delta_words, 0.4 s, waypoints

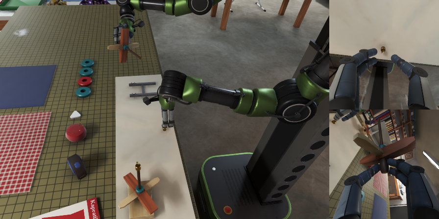R -161 479 878, -10 10 -99, -29 -95 -6, 13, tips 0 -16 145, 12 15 145, -12 14 146. L 30 655 618, 0 100 0, -19 0 98, 31, tips 0 24 146, 12 -23 146, -12 -23 147. Base. Camera 712, 3 70 72, 100 -4 0

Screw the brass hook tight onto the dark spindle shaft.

R right 0 close 13t500515494i500487495m500487495 L left 3 down 40 near 2 close 1t500500500i500500500m500500500 B500500500
